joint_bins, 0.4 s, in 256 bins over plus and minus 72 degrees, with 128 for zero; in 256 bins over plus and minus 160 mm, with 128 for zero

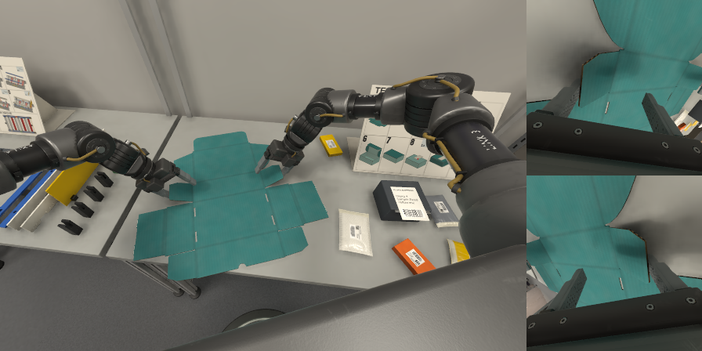R joints 82 32 -107 81 -44 16 -37, 584 -159 53, 1 50 -87, -1 -87 -50, 90. L joints 81 29 -103 77 -48 16 -40, 587 143 53, -1 -50 -86, -1 -86 50, 90. Torso joints 812. Head -14 52. Camera 123 -18 650, 60 -15 -79, -24 -97 0

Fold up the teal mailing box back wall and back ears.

131 126 130 131 126 127 133 208 132 126 127 132 128 128 134 209 128 128 128
